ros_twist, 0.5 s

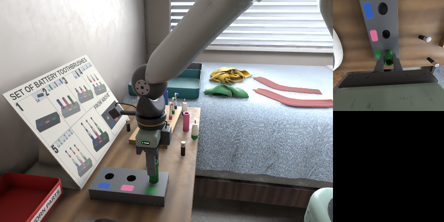R 504 -85 77, 0 0 -100, 0 -100 0, 23. Base. Camera 386 398 467, 15 -89 -43, -99 -17 -1

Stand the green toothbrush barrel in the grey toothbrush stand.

twist: {linear: {x: 0.000, y: 0.000, z: -0.011}, angular: {x: 0.00, y: 0.00, z: 0.00}}
gripper: {position: 0.000}
cmd_vel: {linear: {x: 0.000, y: 0.000}, angular: {z: 0.000}}
